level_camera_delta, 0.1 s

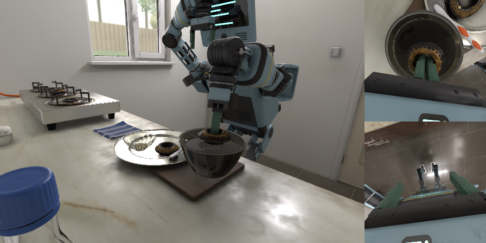R 91 -64 1021, 0 100 0, -69 0 73, 110. L 87 188 496, -10 99 -13, 20 15 97, 5. Camera 299, 0 29 96, 100 -2 0

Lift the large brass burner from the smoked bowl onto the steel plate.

R500500500 L503478503500500500507
